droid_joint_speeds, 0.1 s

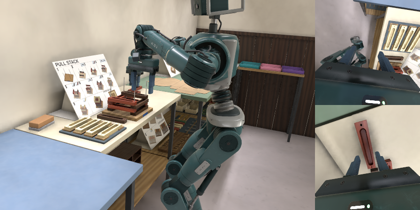R joints 89 65 -104 77 -87 75 -61, 487 -459 46, 0 0 -100, -96 28 0, 45. L joints 91 86 -69 134 105 -105 -62, 290 330 225, 0 0 -100, 93 -37 0, 66. Torso joints 365. Base. Camera 108 1356 493, 11 -95 -30, -99 -13 6

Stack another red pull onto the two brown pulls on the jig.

[-0.04, 0.00, -0.01, 0.02, -0.01, -0.05, 0.02, 0.59, 0.00, 0.00, 0.00, 0.00, 0.00, 0.00, 0.00, 0.40, 0.000, 0.000, 0.000, 0.00]
